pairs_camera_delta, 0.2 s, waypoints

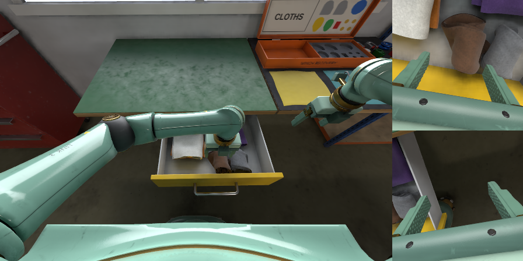R 401 -28 503, 0 42 91, 100 0 0, 90. L 88 92 554, 0 57 82, 100 0 0, 83. Base. Head 0 57. Camera 1280, 0 -54 -84

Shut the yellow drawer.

R: position x=+0 y=+0 z=+0 rotation rx=-0.4 ry=-0.2 rz=-0.4 | L: position x=-58 y=-2 z=-41 rotation rx=+2.1 ry=+4.8 rz=+7.6 grip=-33 | base forward=+0 left=+0 turn_left=+0.0 | head pan=+0.2 tilt=-0.1
